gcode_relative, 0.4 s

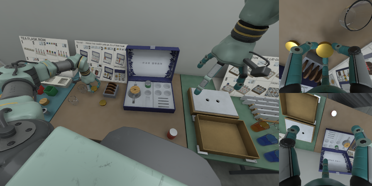R 441 -105 411, 0 0 -100, 0 100 0, 142, tips 0 -82 147, 71 41 147, -71 41 147. L 459 547 57, 0 0 -100, 13 99 0, 42, tips 0 27 146, 26 -15 146, -25 -15 146. Base. Head 22 52. Camera 96 30 690, 56 23 -80, 37 -93 0

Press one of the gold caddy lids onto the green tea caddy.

T2 G91 G1 X11.2 Y-21.4 Z62.3 A0.0 B0.0 C0.0 S26.9
